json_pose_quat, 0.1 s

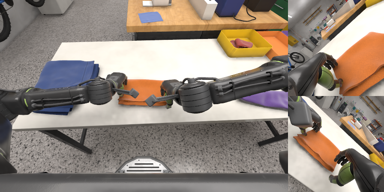R 372 -91 79, 7 0 -100, 99 14 7, 46, tips 15 16 125, 21 77 125, 4 77 125, -13 78 122, -28 80 109. L 461 100 40, 23 -3 -97, -96 13 -24, 45, tips 15 -17 124, 21 -77 125, 4 -77 125, -13 -78 122, -28 -80 109. Base. Head 0 55. Camera 94 0 506, 57 0 -82, 0 -100 0
{"right": {"position": [0.372, -0.091, 0.079], "rotation": [0.025, 0.655, 0.755, 0.024], "gripper": 0.046, "thumb": [0.015, 0.016, 0.125], "index": [0.021, 0.077, 0.125], "middle": [0.004, 0.077, 0.125], "ring": [-0.013, 0.078, 0.122], "little": [-0.028, 0.080, 0.109]}, "left": {"position": [0.461, 0.100, 0.040], "rotation": [0.077, -0.655, 0.747, -0.090], "gripper": 0.045, "thumb": [0.015, -0.017, 0.124], "index": [0.021, -0.077, 0.125], "middle": [0.004, -0.077, 0.125], "ring": [-0.013, -0.078, 0.122], "little": [-0.028, -0.080, 0.109]}, "base": [0.000, 0.000, 0.000], "head": [-0.001, 0.961]}

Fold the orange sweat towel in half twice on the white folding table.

{"right": {"middle": [0.004, 0.078, 0.125]}, "left": {"position": [0.460, 0.100, 0.038]}}
